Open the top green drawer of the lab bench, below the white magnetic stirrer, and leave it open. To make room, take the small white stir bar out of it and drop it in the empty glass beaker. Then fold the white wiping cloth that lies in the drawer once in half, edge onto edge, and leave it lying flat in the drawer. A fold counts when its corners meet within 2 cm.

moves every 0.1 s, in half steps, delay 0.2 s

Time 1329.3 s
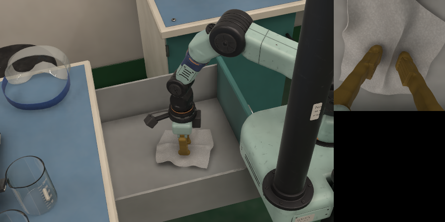C545 R496718436499600500508500600022e523618422

hold
hold
hold
hold
R500502500
hold
R500504500
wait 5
R502502501
hold
R500504500
hold
hold
hold
hold
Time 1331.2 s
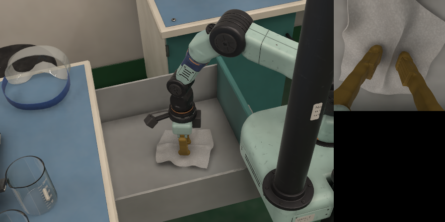C545 R496718436498600500508500600022e523618422

R500502500
hold
R500504500
hold
R500504500500500500492
hold
R500502500
hold
R502502501
hold
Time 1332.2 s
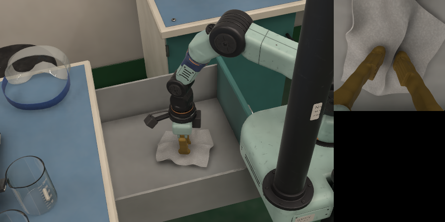C545 R496719436499600500508500600014e523618422

R500504500
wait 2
R500502500
hold
R500504500
hold
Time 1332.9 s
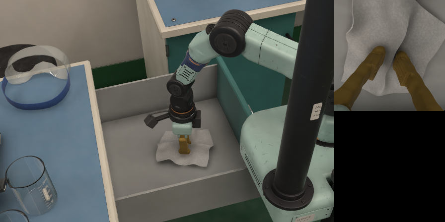C545 R496719436499600500508500600014e523618422

hold
hold
R500502500
hold
R500504500
hold
hold
hold
R500502500
hold
hold
R500504500
hold
hold
hold
hold
R500502500
hold
hold
R500504500
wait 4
